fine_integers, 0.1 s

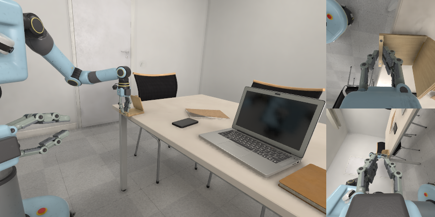R 500 -199 188, 29 96 -3, 19 -9 -98, 20. L 407 459 25, 1 0 -100, 60 80 1, 10. Camera 757 -522 341, -11 96 -27, 99 13 5
50043,-19869,18836,-16143,632,-3895,1999,40660,45854,2452,9861,29737,50,1043

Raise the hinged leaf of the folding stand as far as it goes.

50048,-19878,18830,-16142,632,-3894,1999,41012,46439,2413,10379,29562,45,618
